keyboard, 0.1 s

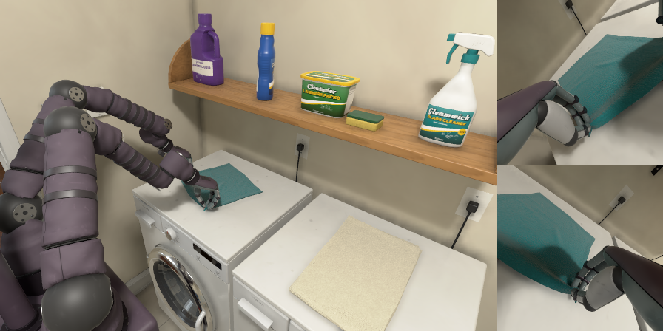R -160 690 907, 0 100 0, 84 0 55, 0, tips 14 35 139, 20 48 141, 3 46 141, -12 42 136, -27 45 121. L -295 691 1128, 0 100 0, -91 0 -40, 0, tips 16 -33 140, 23 -45 142, 6 -44 140, -13 -43 136, -27 -45 121. Camera 721, 1 49 87, 100 -1 0

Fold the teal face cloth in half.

R> a12 r4 s13 e1 L> a9 r4 s12 e1
